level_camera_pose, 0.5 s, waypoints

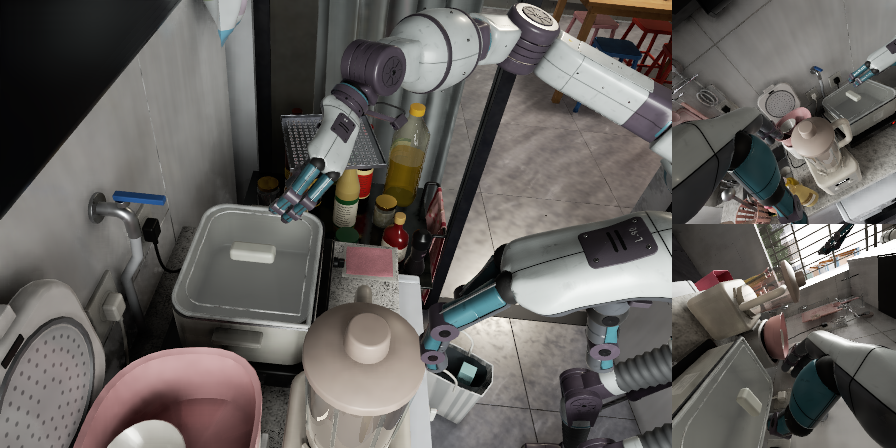R -35 540 637, -60 80 -9, -8 -17 -98, 75, tips 21 10 153, 30 105 154, 6 106 154. L 187 362 241, 0 100 0, 100 0 -7, 119, tips 21 14 152, 30 -130 154, 6 -130 154. Camera 853, 5 68 73, 100 -8 0
R491635409440580491492483402075t500500500i500500500m500500500 L547590310500600500600500493119t500500500i500500500m500500500

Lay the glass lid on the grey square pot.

done
